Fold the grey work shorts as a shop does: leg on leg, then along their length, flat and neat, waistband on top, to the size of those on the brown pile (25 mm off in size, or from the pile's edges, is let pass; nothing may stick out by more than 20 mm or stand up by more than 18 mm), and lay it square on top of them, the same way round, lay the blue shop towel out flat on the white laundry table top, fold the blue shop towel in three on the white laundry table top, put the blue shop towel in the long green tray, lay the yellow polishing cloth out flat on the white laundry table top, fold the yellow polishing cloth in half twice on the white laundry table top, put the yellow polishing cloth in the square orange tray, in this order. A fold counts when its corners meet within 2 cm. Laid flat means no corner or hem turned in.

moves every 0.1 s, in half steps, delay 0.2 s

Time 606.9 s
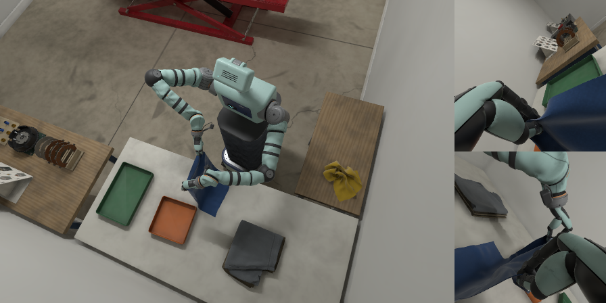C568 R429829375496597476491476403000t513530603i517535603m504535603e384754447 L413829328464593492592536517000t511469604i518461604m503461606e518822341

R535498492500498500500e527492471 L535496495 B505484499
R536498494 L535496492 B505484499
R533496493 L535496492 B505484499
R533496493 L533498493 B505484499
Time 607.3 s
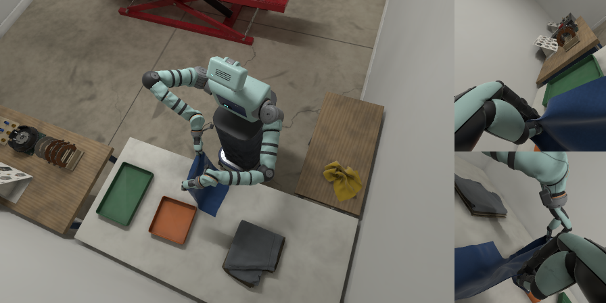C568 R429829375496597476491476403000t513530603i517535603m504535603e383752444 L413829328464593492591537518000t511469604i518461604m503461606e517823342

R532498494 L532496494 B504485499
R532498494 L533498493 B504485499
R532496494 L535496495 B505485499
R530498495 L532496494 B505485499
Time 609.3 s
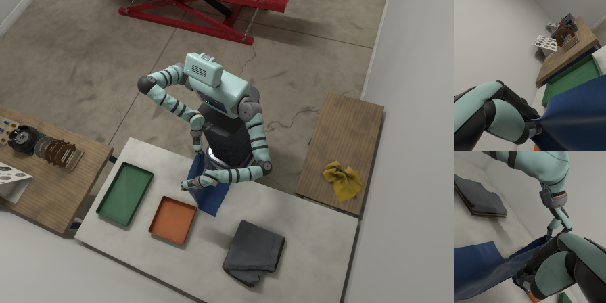C568 R429829375497597476491476403000t513530603i517535603m504535603e379749435 L412830328465593492592536517000t511469604i518461604m503461606e515822349

R507498503 L507496500 B501497500
B501498500
R503496501
L502496503 B500499500
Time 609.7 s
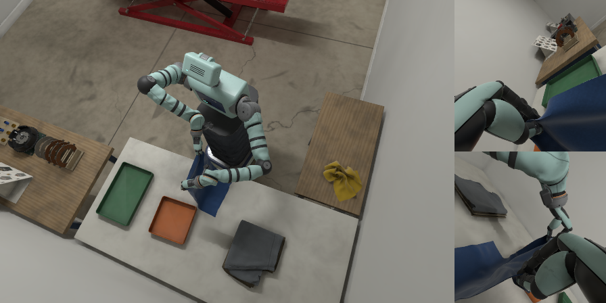C568 R429829376497597476491475404000t513530603i517535603m504535603e379749435 L412830328465593492592536517000t511469604i518461604m503461606e515822350

L502496503
hold
hold
hold
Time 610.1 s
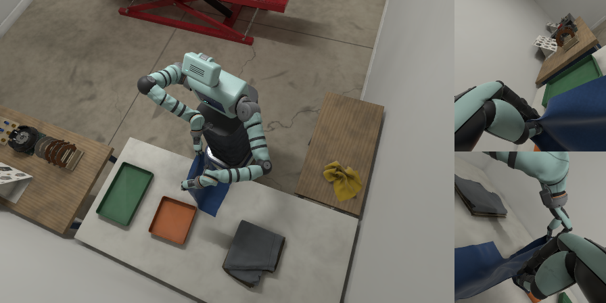C568 R429829375497597476491476403000t513530603i517535603m504535603e379749435 L412830328465593492592536517000t511469604i518461604m503461606e515822351

hold
hold
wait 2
R488502508 L487502509
R475510514 L473510513
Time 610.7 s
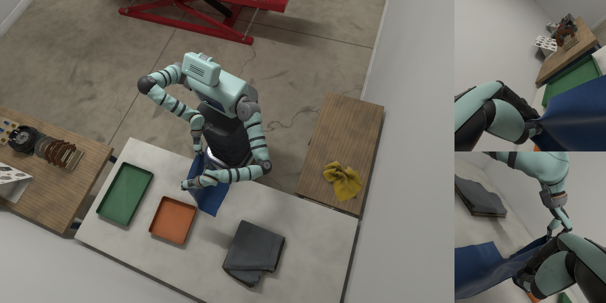C568 R429829376497597476491476404000t513530603i517535603m504535603e378749435 L412830328465593492592536517000t511469604i518461604m503461606e515822351

R462516518502500499500 L460514516499502498500
R453520519503502501500 L454518521
R451524520503502501500 L454522521500502500500
R455524520 L457522519500502500500
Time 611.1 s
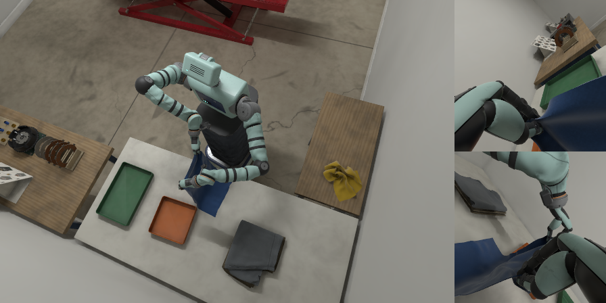C568 R424831378497597476490476403000t513530603i517535603m504535603e374751436 L407832330465593492592536516000t511469604i518461604m503461606e510824350

R457524519503502501500 L460524519
R457524519 L461526521499502498500
R459526517503500501500 L461526521
R462528515e468522506 L458528520500502500500
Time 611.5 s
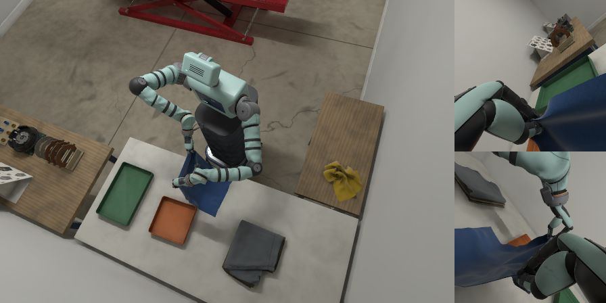C568 R413837381497597478489478403000t513530603i517535603m504535603e365755438 L397838334466594493592535515000t511469604i518461604m503461606e502827350

R464532514503502501500 L460530516502502499500
R465532516503502501500 L464534514501502497500
R465534516503502501500 L465538516499502498500
R466536513504500499500 L464538519499502498500
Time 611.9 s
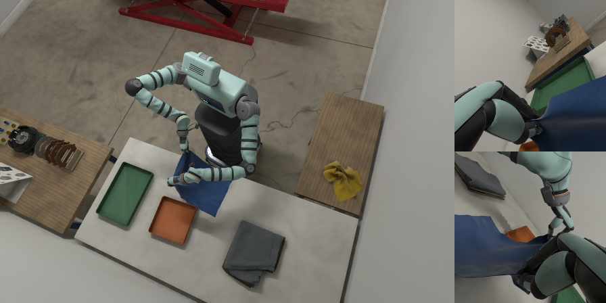C568 R405844385497598480489479403000t513530603i517535603m504535603e357760440 L388845337467594494593534514000t511469604i518461604m503461606e494831352

R467540515 L467538515499502498500
R465540516502502499500e472536509 L468538514499502498500
R465542516503502501500 L471540514499502498500
R468542514503500501500 L470542513499502498500
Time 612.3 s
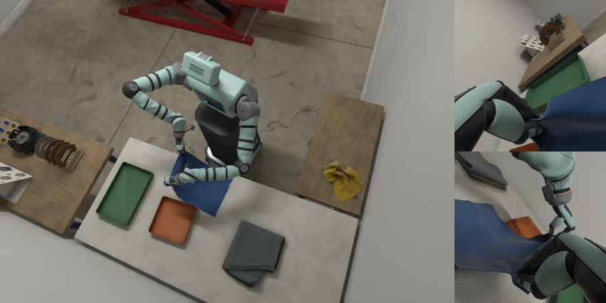C568 R397853388497598482489482402000t513530603i517535603m504535603e350767442 L380855340468595494594532512000t511469604i518461604m503461606e487835355

R470542513503502501500 L468538514501502497500
R471544514503502501500 L469540515501502497500
R471542514503500501500 L469540515499502498500
R469540515504500499500e483528511 L471542514499502498500
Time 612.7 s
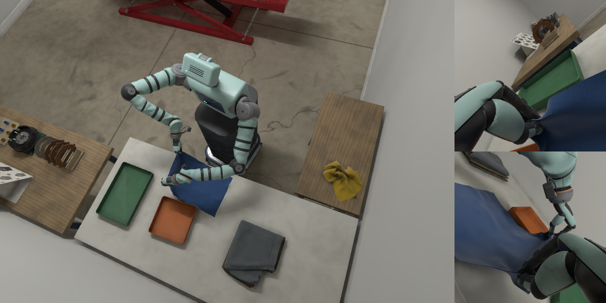C568 R389863391497599484488484402000t513530603i517535603m504535603e344776444 L373864343470595495595530511000t511469604i518461604m503461606e479839358

R469540515504502499500 L470540513499504498500
R473542513504502499500 L470538513501506497500
R472544511504502499500e487530506 L469540515501504497500
R472540511504502499500 L469538515499504498500
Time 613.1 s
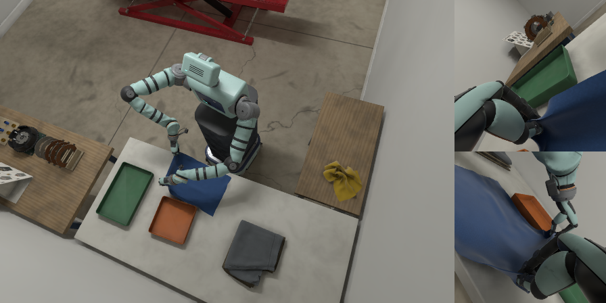C568 R382873394497599487487487402000t513530603i517535603m504535603e339783447 L366874346472596496595529508000t511469604i518461604m503461606e472841362

R479530509 L479530511499504498500
R486518504503502501500 L487518509499502498500
R494508502 L496508505
R501500502500500500500
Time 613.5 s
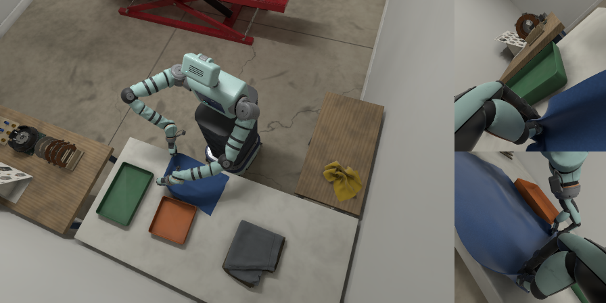C568 R376882396498599490486490402000t513530603i517535603m504535603e337789449 L360883348474596497596527505000t511469604i518461604m503461606e464843366

L504496502
hold
hold
hold
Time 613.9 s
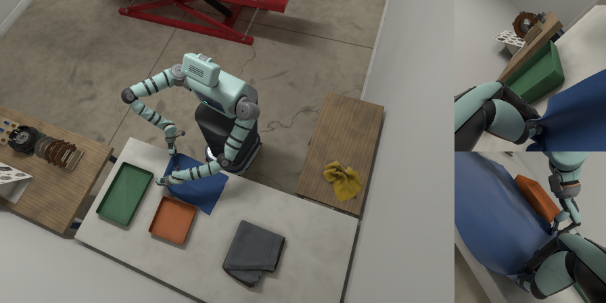C568 R375884396498600491485491402000t513530603i517535603m504535603e336790449 L359885349474596497596526505000t511469604i518461604m503461606e462843367

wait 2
R497498499 L497496499500502500500
R492498498 L492496498501502497500e473482513
R486500497503498501500 L488500496501502494500
R483504497 L486502497499504496500
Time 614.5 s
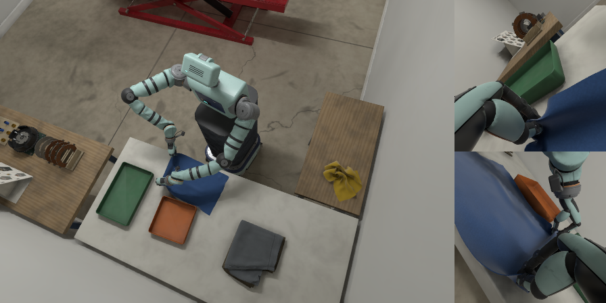C568 R375884396498600491485491402000t513530603i517535603m504535603e336790450 L358885348474597497597526504000t511469604i518461604m503461606e461842368

R484506498502498499500 L484504498499504496500
R487506499502498499500 L486506497498504494500
R488510500503498501500 L488508500499504496500
R490514499503498501500 L491510504501504497500
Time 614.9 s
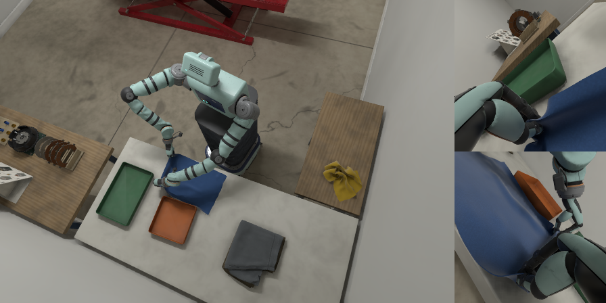C568 R371885395499600492487492401000t513530603i517535603m504535603e336789451 L354886347478598498598522501000t511469604i518461604m503461606e454838372

R493510500 L495508503499504498500
R496506501501498502500 L501504504
L503500505499502498500
R503498501500500500500
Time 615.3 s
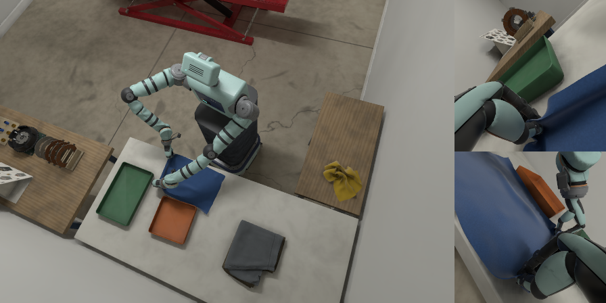C568 R368888395499600494488494401000t513530603i517535603m504535603e335791451 L352889347480598499598520498000t511469604i518461604m503461606e444832378

hold
hold
hold
hold
R503496505t503524488i497486491m501495496 L505494504499500503500t506471485i498517490m502510493
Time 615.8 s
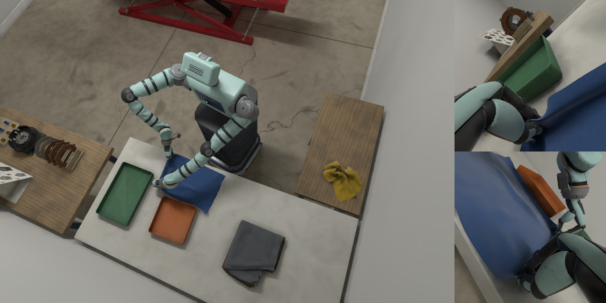C568 R368889395499600494489494401000t513530603i517535603m504535603e335791451 L352890347481598499598519498000t511469604i518461604m503461606e441829380

R504496509t501510496i500502499m500509501e502494499 L505492504t503487494i500501498m501496498
R502496511t500492501i501521503m500521503 L506492506499500503500t502508500i500481502m500484500e517516489
R501494509t500484502i501526503m499523503 L507494507501500504500t502517501i500478501m500479500
R503496508t501481503i499522501m500519501 L508496504t502521502i499478500m501481500
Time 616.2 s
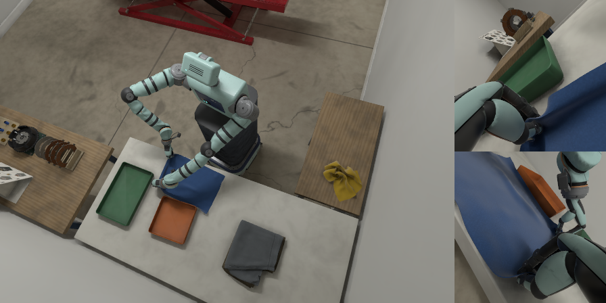C568 R368888396499600494489494401000t512531602i518539603m503539603e335791451 L351889347480598499598520498000t511467603i518458605m503457605e441829380

R502496506t500489501i499513499m500513499 L507492503499500503500t500512501i500489499
Rt500497500i499505499m501506499 Li500497500m500496500
R502496503i500501500m500503500 L505494504501500502500
Lt500499500
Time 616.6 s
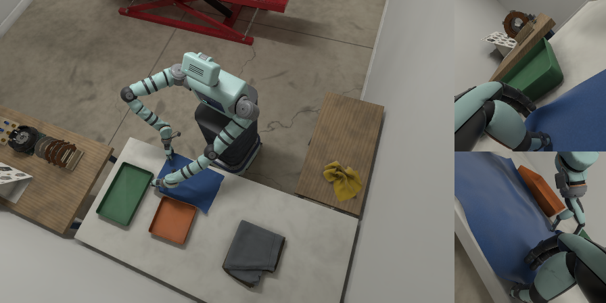C568 R368888397499600494489494401036t513515605i518564605m503563605e335791452 L352889348478597499597522497037t513485605i518436605m504436605e445833377

Lt500499500
hold
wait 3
L509494503
hold
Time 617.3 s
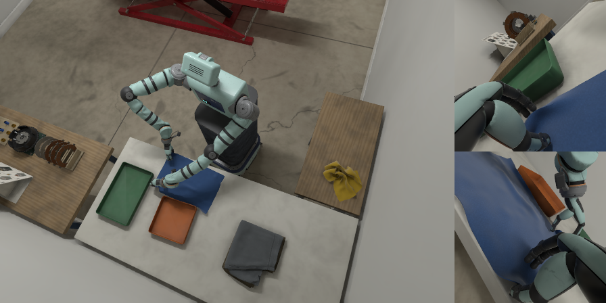C568 R368888397499600494489494401037t513515604i518564605m503564605e334791453 L351889348477597499597523498036t513485605i518437606m503436606e445833377

hold
hold
R504488502 L505486504
R506480506 L503476505
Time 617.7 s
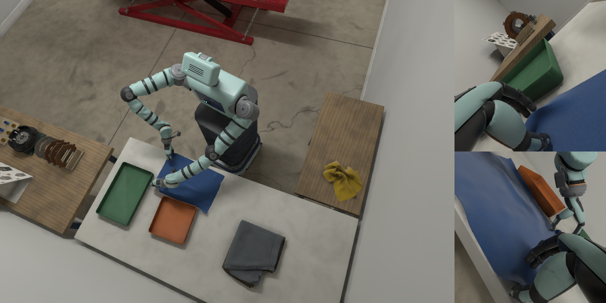C568 R368888397499600494489494401037t513515604i518564605m503564605e334791453 L352889348477597499597523498036t513485605i518437606m503436606e447834376

R504472507 L503468505
R502466506e491484523 L506464506
R501464504500496500500 L509462503500498500500
R501466502497490499500 L511464505
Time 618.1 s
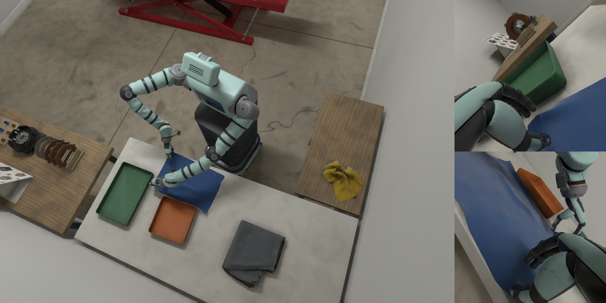C568 R369885398498600494489494401036t513515604i518564605m503564605e334788454 L352885348477597499597523498036t513485605i518437606m503436606e449835374

R500468500497488499500 L516466506500498500500
R498468501498488501500 L523466506
R498468501498488501500 L530468509501498502500
R498470501497488499500 L531472511501496502500
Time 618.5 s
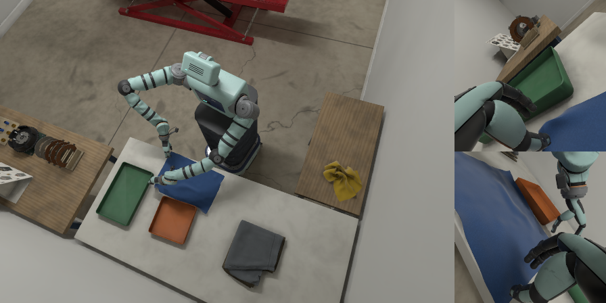C568 R368878399499600493495493400036t513515604i518564605m503564605e333783459 L353878349478597498597522499036t513485605i518437606m503436606e454834370

R498478501497490499500 L528480510
R498486501 L522486507
R498492501500498500500 L512490504
hold
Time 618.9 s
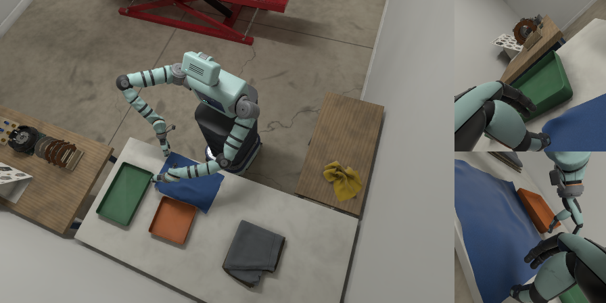C568 R367872399500600491503491400036t513515604i518564605m503564605e333779463 L359873351477597498597523501036t513485605i518437606m503436606e463836364

hold
R503496501
hold
hold
L502498499
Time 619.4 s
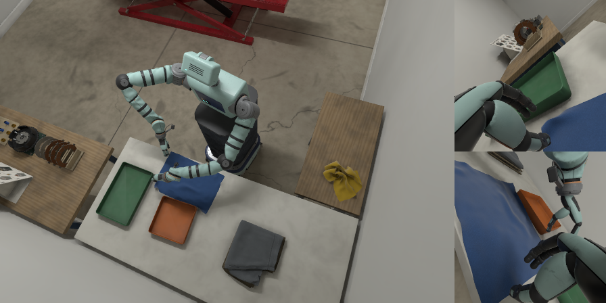C568 R367871399500600491504491401036t513515604i518564605m503564605e333778464 L360872351477597498597523501036t513485605i518437606m503436606e464836364

hold
hold
L501496502
hold
hold
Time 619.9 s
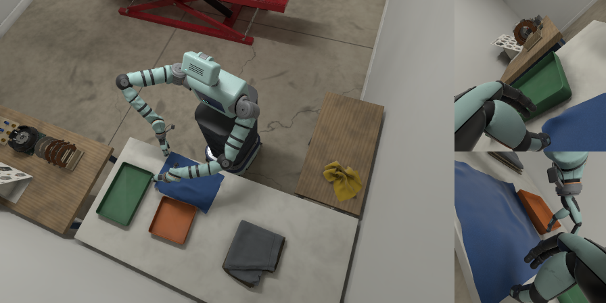C568 R367871398500600491504491401036t513515604i518564605m503564605e333778464 L360872351477597498597523501036t513485605i518437606m503436606e464836364

L526496495499498498500t500505500i500495500m500495500
L553496489501496497500t500507500i500493500m500493500
L576496481501494497500
L589496475499494496500
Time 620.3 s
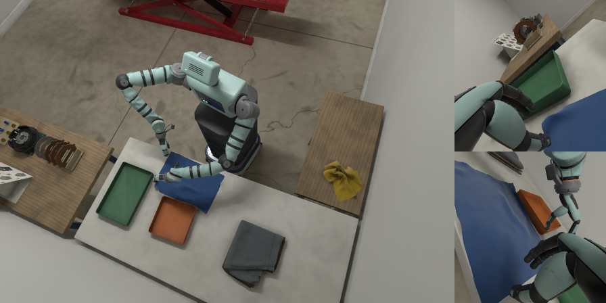C568 R367871399500600491504491401036t513515604i518564605m503564605e333778464 L364872350478598498598522502040t513487605i518434606m503434606e466836363

L593498477501494494500
L592500480503494493500
L589502480501494494500
L585504480501494494500
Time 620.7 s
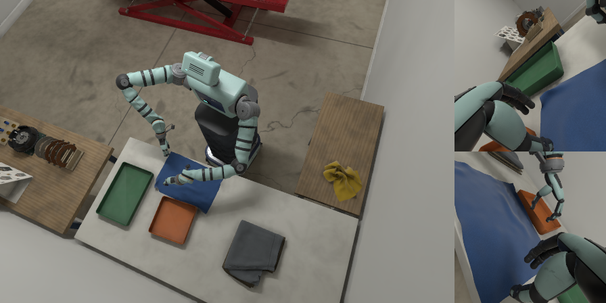C568 R367871398500600491504491401036t513515604i518564605m503564605e333778464 L383872344481598497598519507049t513491605i518430606m503429606e483839357

L582504482503492493500
L577506483503492493500
L572508482501494494500
L567508482500494493500
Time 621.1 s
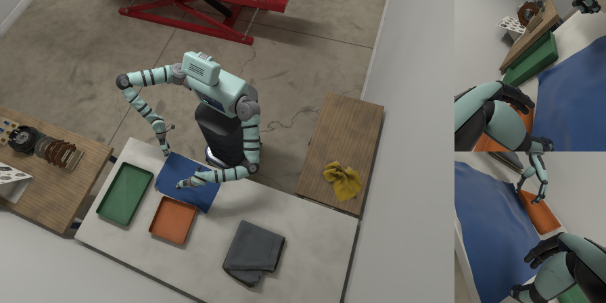C568 R367871398500600491504491401036t513515604i518564605m503564605e333778464 L401873340485599496598515513049t513492605i518430606m503429606e500838355

L567514485502494492500
L569524486502494492500
L567530485502494492500
L559534485503492491500
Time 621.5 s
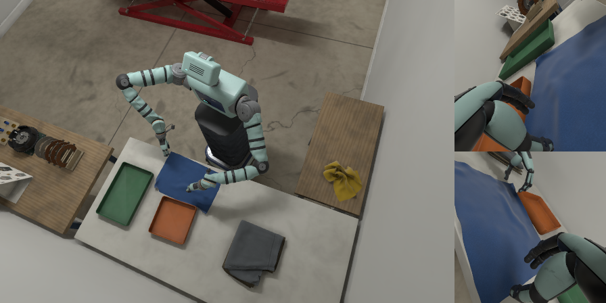C568 R367871398500600491504491401036t513515604i518564605m503564605e333778464 L416877335491599496598510518049t513492605i518430606m503429606e512837356

L543532489502494492500
L527528494500494493500
L513524498501496494500
L506522501
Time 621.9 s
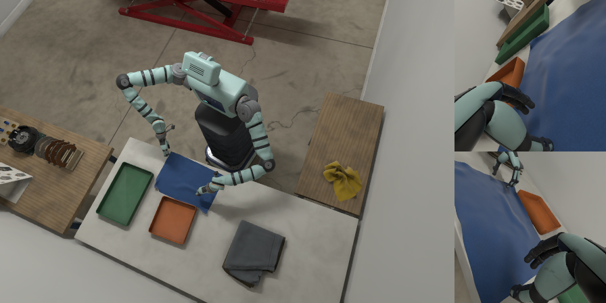C568 R367871398500600491504491401036t513515604i518564605m503564605e333778464 L428885332497600497597504523049t513492605i518430606m503429606e521837358

L502520503
L502516503
L502512503
L502506503
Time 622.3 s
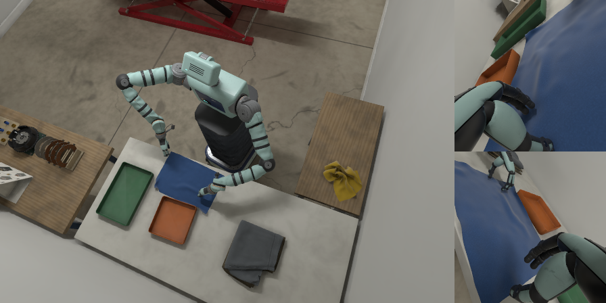C568 R367871398500600491504491401036t513515604i518564605m503564605e333778464 L429890332499600498597502524049t513492605i518430606m503429606e521838359

hold
hold
L505500504
L512500507500498500500
L518500510500496500500t501502500
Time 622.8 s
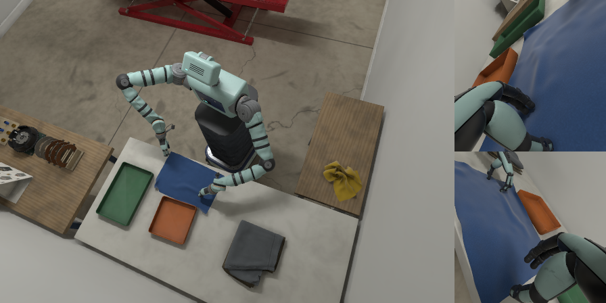C568 R367871398500600491504491401036t513515604i518564605m503564605e333778464 L429892332499600498597502524049t512491605i518430606m503429606e521839359

L524500511498494501500
L525500510
L527500504500496500500
L527500501501496502500t500503500
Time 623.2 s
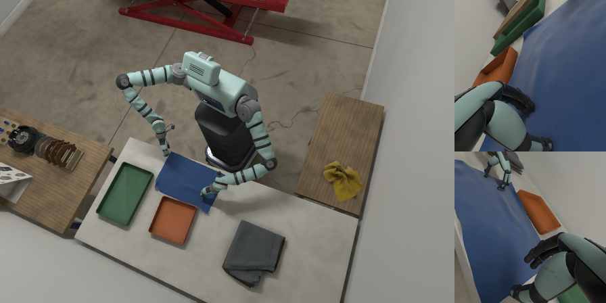C568 R367871398500600491504491401036t513515604i518564605m503564605e333778464 L433892334499600497596502526048t513491604i518430606m503429606e525839361

L526500500501496502500
L526500500
L526498500t499503500
L527500497t499503500
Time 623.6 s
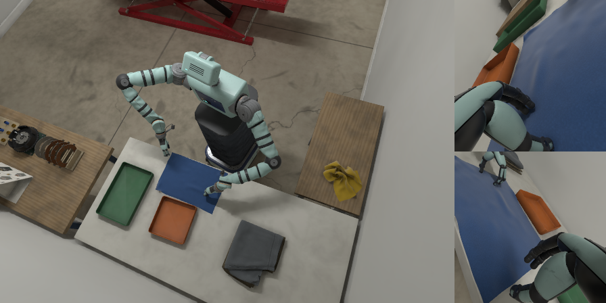C568 R367871398500600491504491401036t513515604i518564605m503564605e333778464 L438892334498600498596502529049t513491604i518430606m503429606e530838362

L526500495500498500500t499503500
L519500497
L513500498
hold
